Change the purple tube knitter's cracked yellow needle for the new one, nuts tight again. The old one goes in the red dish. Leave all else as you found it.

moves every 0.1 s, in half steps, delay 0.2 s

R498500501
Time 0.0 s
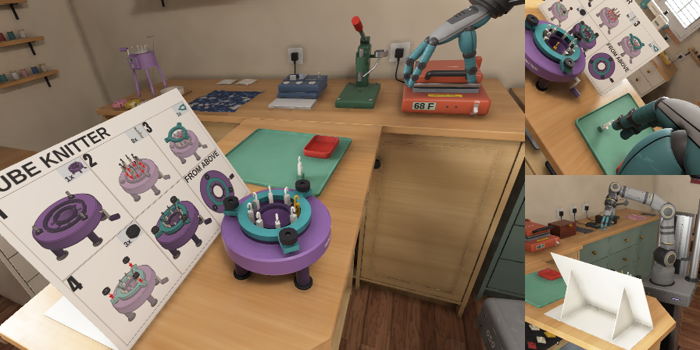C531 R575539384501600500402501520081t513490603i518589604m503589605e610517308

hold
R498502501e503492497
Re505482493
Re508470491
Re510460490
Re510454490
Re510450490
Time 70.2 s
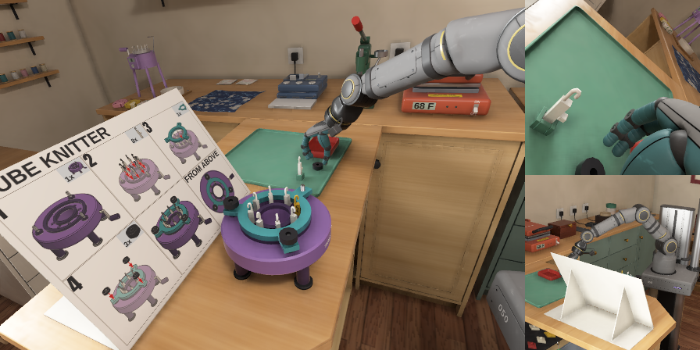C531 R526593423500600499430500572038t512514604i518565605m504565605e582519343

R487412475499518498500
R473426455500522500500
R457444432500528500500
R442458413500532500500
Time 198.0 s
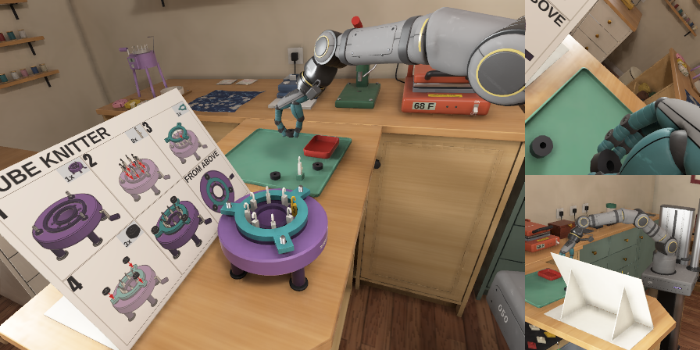C531 R510573423501600499419501558018t514523604i518553605m504556605e574525344

R503574526501518502500t500517495i498490497m500494498
R502570519t500514496i498492497m500495498
R500564510
R501560504
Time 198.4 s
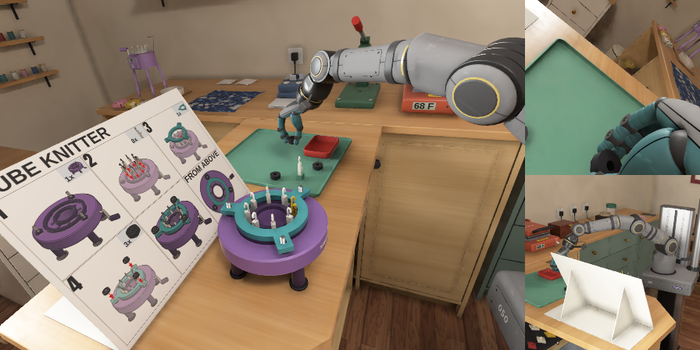C531 R511584431500600499428501570018t514523604i518553605m504556605e571532347

R500554500i500491498
R502540499
hold
hold
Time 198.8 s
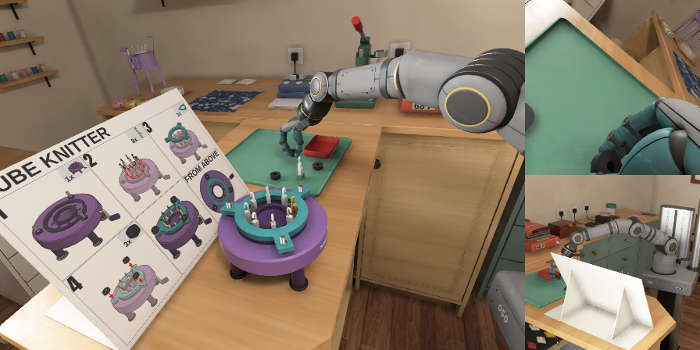C531 R511594432500600499430501572019t513523604i517554605m504556605e570535349

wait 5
R499498498
hold
hold
R500506500
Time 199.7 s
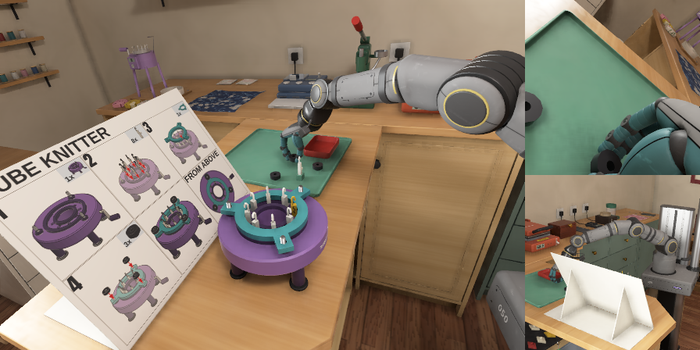C531 R511597432500600499430500572019t513523604i517554606m504556605e570535349

R502512499
R502516499
R500516500
hold
R500506500
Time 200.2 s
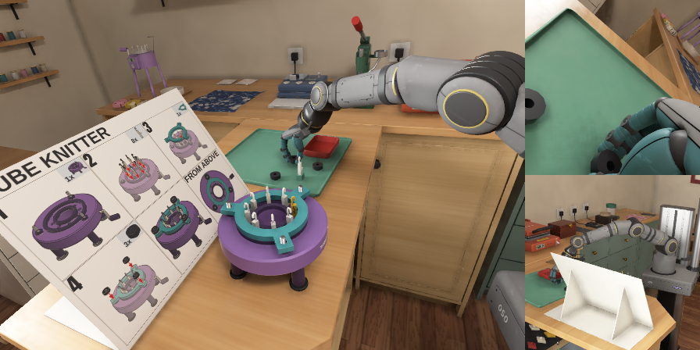C531 R511598432500600499430501572019t513523604i517554606m504556605e570535349

hold
hold
hold
Rt500507498i500495498m500497499
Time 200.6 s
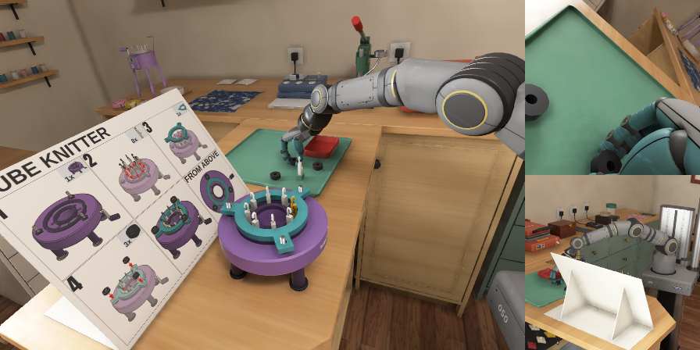C531 R511599432500600499430500572019t513523604i517554606m504556605e570536349

Rt500499500i500499500m500499500
Ri500501500m500501500
Rt500499500i500502500m500502500
Rt500499500i500503500m500503500
Rt500498500i500503500m500503500
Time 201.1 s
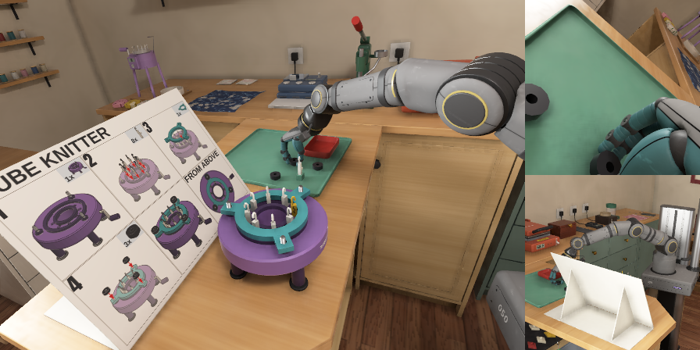C531 R511599432500600499430500572022t513521605i518555606m504557605e570536349

Rt500493500i500509500m500508500
Rm500506500
Rm500504500
hold
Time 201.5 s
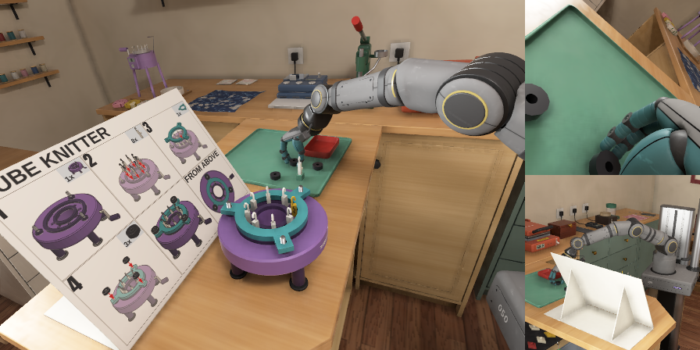C531 R511599432500600499430500572032t513517605i518561606m504562605e570536349

hold
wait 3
R499482498
R500464497
R499450498
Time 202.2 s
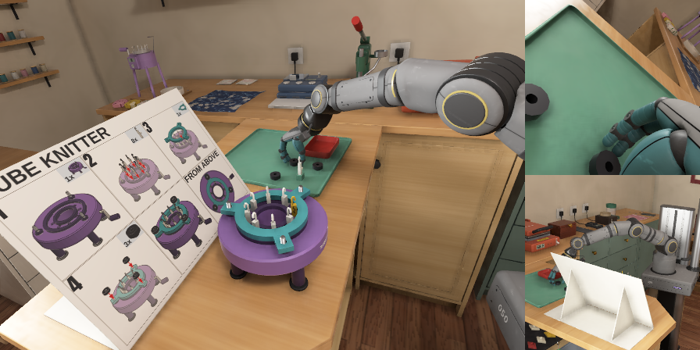C531 R511599432500600499430500572038t513514604i518565606m504565605e570536349

R500444500
R499432496
R498416488
R500404484
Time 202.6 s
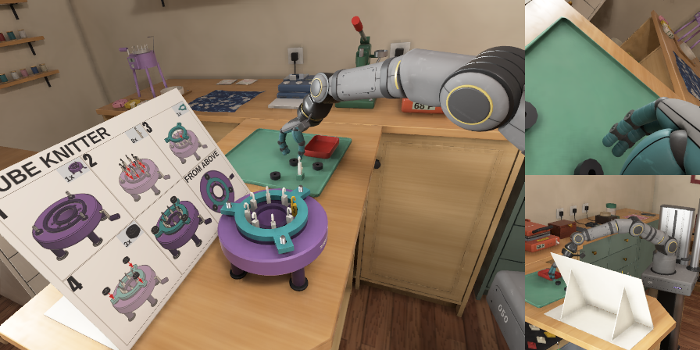C531 R511592432500600499430500572038t513514604i518565606m504565605e571534348

R501404476
R501424450499502498500
R501448419
R500468396
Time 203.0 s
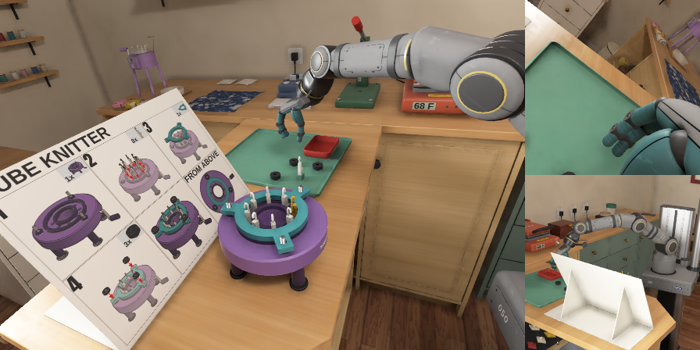C531 R511577429500600500430500572038t513514604i518565606m504565605e572529346

R502476385500502500500
R499480382
R498480380
R499482382499502498500
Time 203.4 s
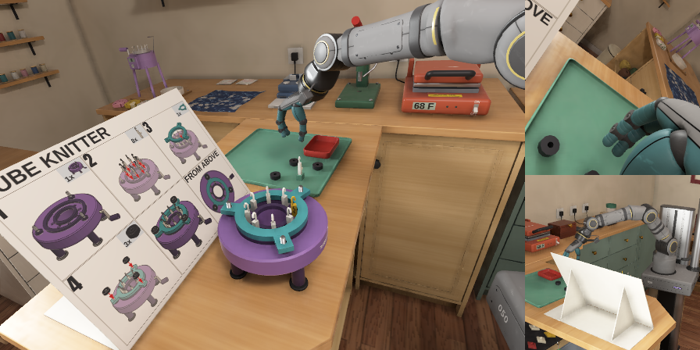C531 R511571413500600500431500573038t513514604i518565606m504565605e574517333

R502482382
R502480382
R500480383
R499492398
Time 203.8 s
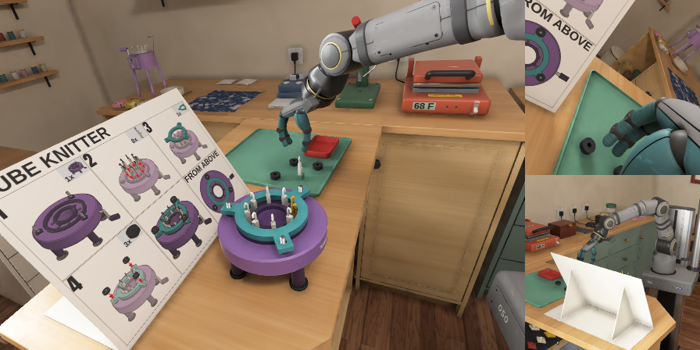C531 R510568393500600500432500573038t513514604i518565606m504565605e580507320

R499504413
R496514426
R494516430
R493516431
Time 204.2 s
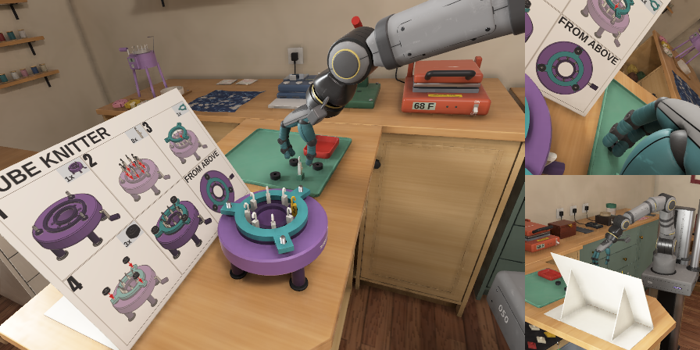C531 R510567377500600500432500573038t513514604i518565606m504565605e588503311

R494516435
R496512454
hold
hold
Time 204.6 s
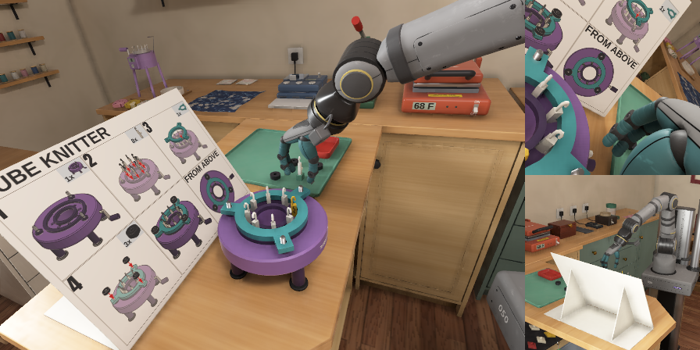C531 R509570366500600500432501573038t513514604i518565606m504565605e592501309

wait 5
R500502503
hold
hold
hold
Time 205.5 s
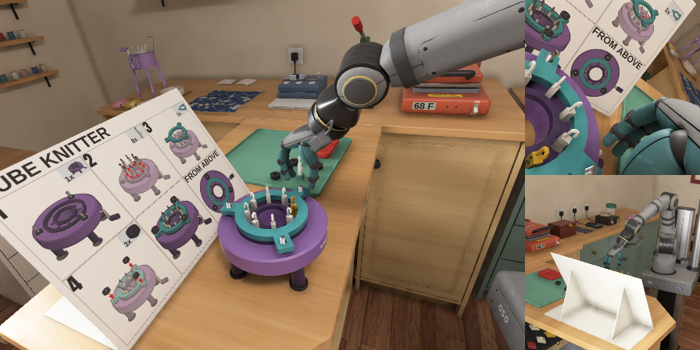C531 R509571364500600499432501573038t513514604i518565606m504565605e593501308

R500514500
R498526501
R498538501
R498538504
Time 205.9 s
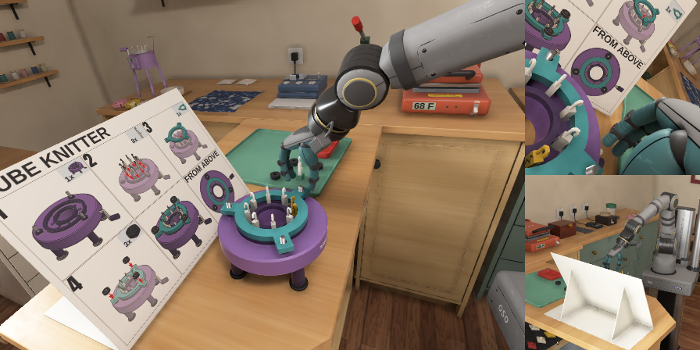C531 R509572364501600499432501573038t513514604i518565606m504565605e593501308

R500528503
hold
hold
hold
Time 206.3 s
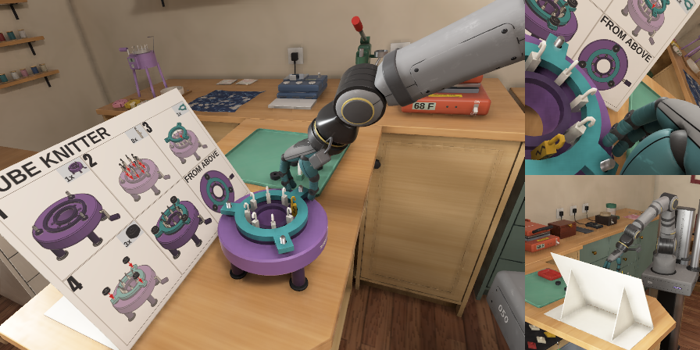C531 R509577364501600499432501573038t513514604i518565606m504565605e590502308

hold
Rt500506500i500494500m500495500
hold
Ri500494500m500495500
Rt500505500i500494500m500495500
Ri500494500m500495500
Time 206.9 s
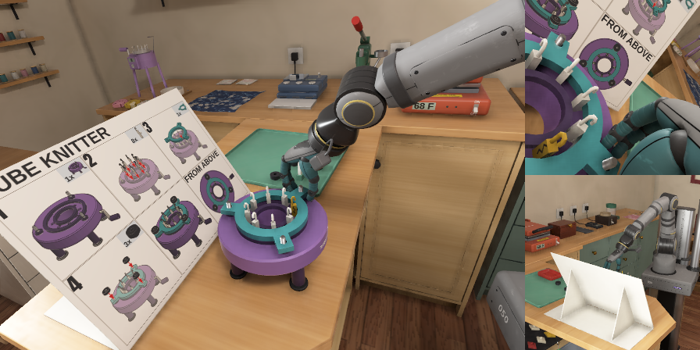C531 R509578364500600499432501573031t513518605i518561606m504561605e590502308

Rt500504500i500494500m500495500
Rt499500500i500499500m500495500
Rt500501500i500497499m499500500
Rt501519494i499486495m500495498
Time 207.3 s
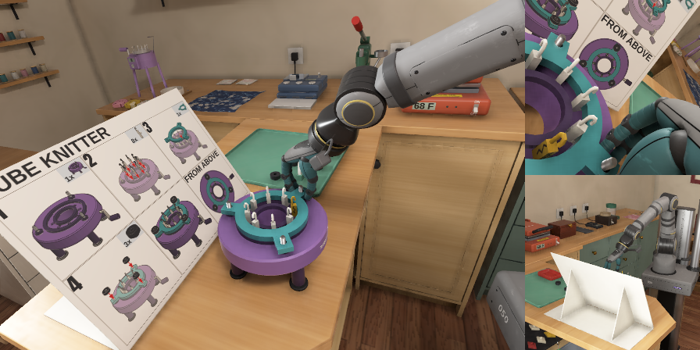C531 R509578364500600499432501573022t513521605i518555606m504556605e590502308

Rt504536483i499475489m500489495
Rt506545472i499468483m501484492
Rt507543473
R500496503t507543473i500467482m501483492
R498494501
R498490501
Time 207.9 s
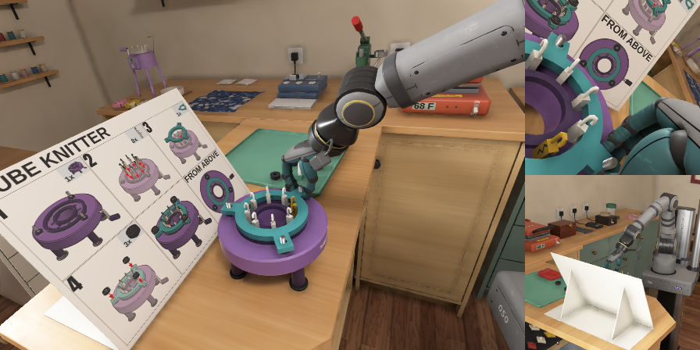C531 R509578364500600499432501573017t513524604i517554605m504555605e590502308

R497488500
R498488501
hold
R500496500
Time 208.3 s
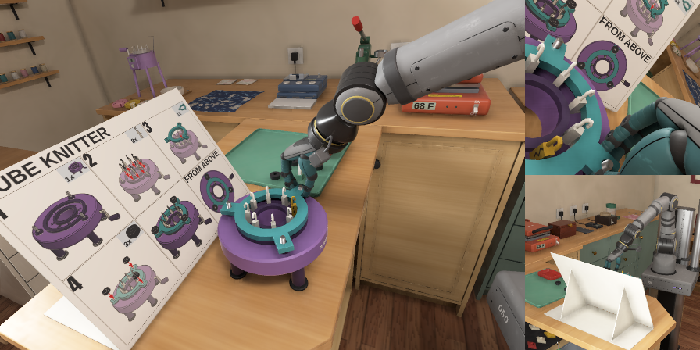C531 R509576364500600499432501573017t513524604i518554605m505554605e590502308

hold
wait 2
R501500502497500503500
R500500503495500507500
R500498503492500509500
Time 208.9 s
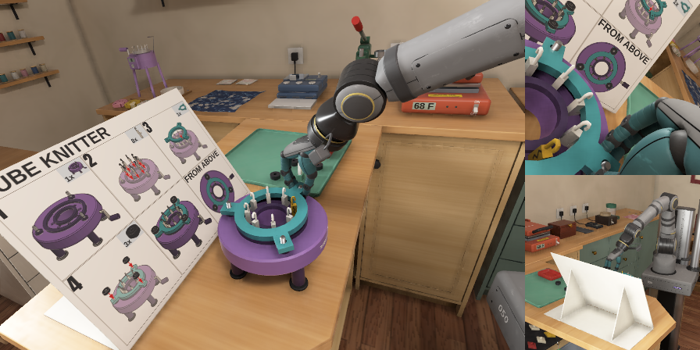C531 R509575364500600499432501573017t513524604i518554605m505554605e591502308

R500498503492500509500
hold
hold
hold
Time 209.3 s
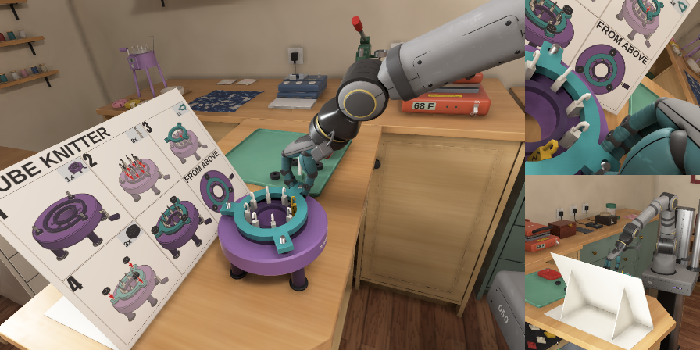C531 R508575364496600496432501573017t513524604i518554605m505554605e591501309

hold
R502498499500502500500
R502500499500504500500
R502500499
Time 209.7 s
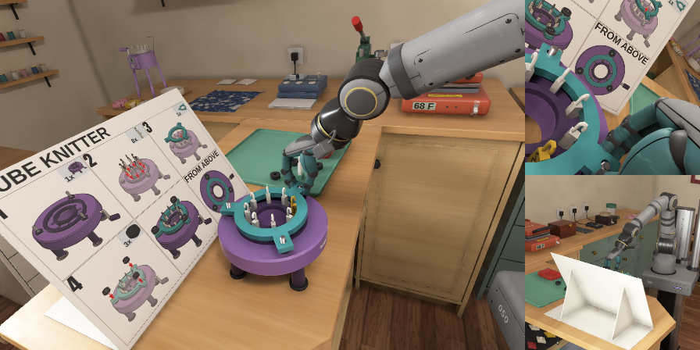C531 R508575365495600495432501573017t513524604i518554605m505554605e592501309

R500500500498502501500
R501498502495502504500
R501498502495502507500
R501498502495500507500
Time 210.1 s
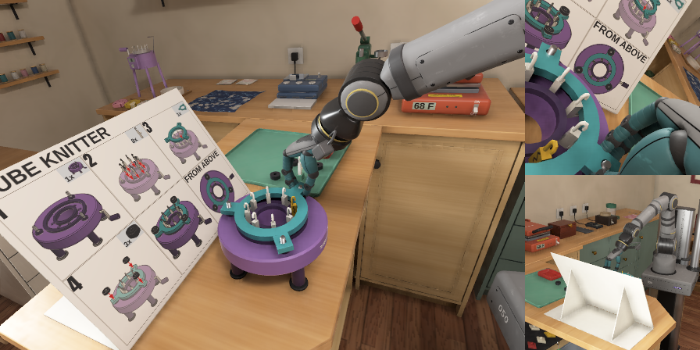C531 R509575364495600495433501575017t513524604i518553605m505554605e592501309

hold
R498500501498500501500
hold
hold
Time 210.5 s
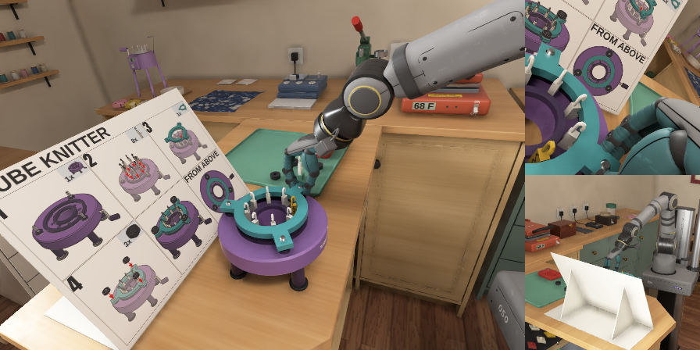C531 R509575364492599493434500575017t513524604i518553605m505554605e593501309

hold
R501498502497500503500
R501496502497500505500
R501492502
R500490500
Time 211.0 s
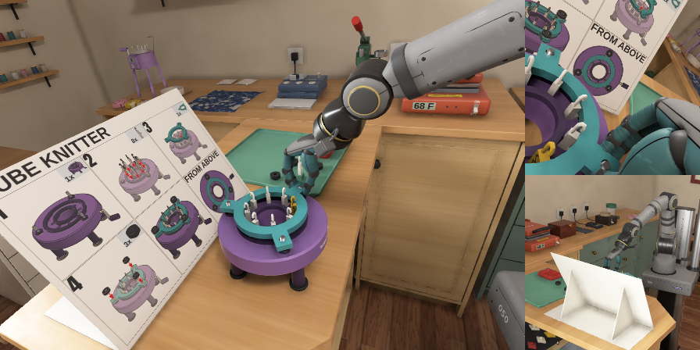C531 R509575364492599492434500575017t513524604i518553605m505554605e593501309

R500488500t508543472i498468482
R500488500
R500490500
hold
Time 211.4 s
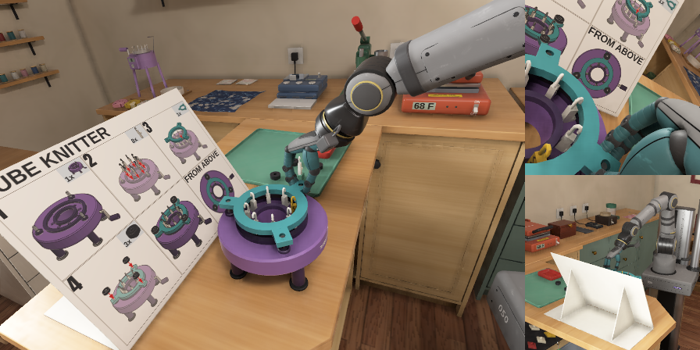C531 R509574364490599491434500575017t513524604i518553605m505554605e594501309

hold
hold
hold
R500496500498500501500
R500494500498500504500
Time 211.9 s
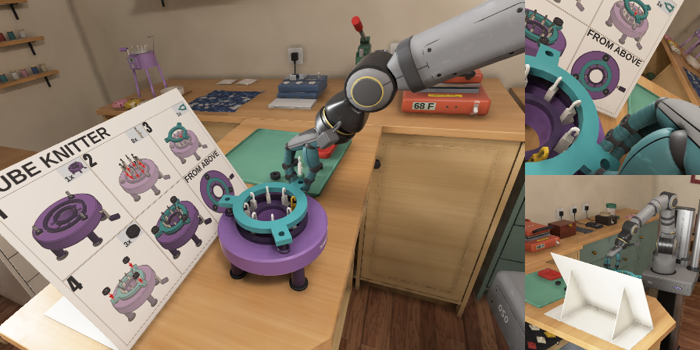C531 R509573364490599491434500575017t514524604i519554605m505554605e594501309

R500490500
R500488500
R500484500
R500482500
